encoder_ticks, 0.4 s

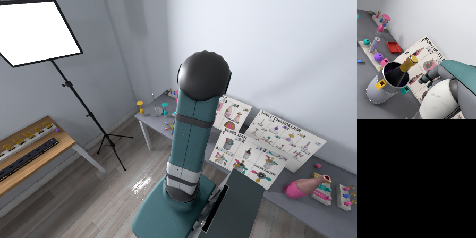R joints 72 12 141 -9 0, 206 -388 347, 0 0 -100, 32 -95 0, 71, tips 15 -12 123, 15 105 124, 6 43 74. Torso joints 804. Base. Head -52 49. Camera -12 112 993, 41 -52 -75, -78 -62 0
2862,2179,3652,1940,2048,71,15,-12,123,15,105,124,6,43,74,804,0,0,2048,1462,2602

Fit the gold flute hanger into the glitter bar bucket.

2861,2180,3652,1939,2049,72,15,-12,123,15,106,124,6,43,74,804,-87,-3,2088,1462,2602
